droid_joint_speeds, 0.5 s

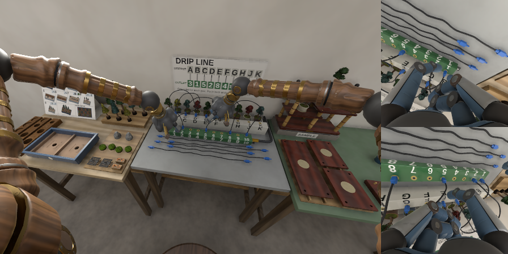R joints 32 99 -103 93 96 -51 6, 793 -7 144, 25 36 -90, 52 74 44, 0, tips 0 33 125, 22 0 179, 0 -27 67, -22 0 179. L joints 51 113 -115 119 75 -40 54, 702 211 116, 40 -16 -90, -83 35 -43, 0, tips 0 -33 125, 22 0 179, 0 27 67, -22 0 179. Torso joints 229. Base. Camera 119 15 699, 72 12 -68, 16 -99 0

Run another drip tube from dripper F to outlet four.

[-0.02, 0.17, -0.08, 0.02, 0.27, -0.60, -0.39, 1.00, 0.000, 0.000, 0.000, 0.000, 0.000, 0.000, 0.000, 0.000, 0.000, 0.000, 0.000, 0.000, -0.01, -0.15, 0.22, -0.33, 0.82, -0.76, -1.40, 1.00, 0.000, 0.000, 0.000, 0.000, 0.000, 0.000, 0.000, 0.000, 0.000, 0.000, 0.000, 0.000, 0.002, 0.000, 0.000, 0.000]
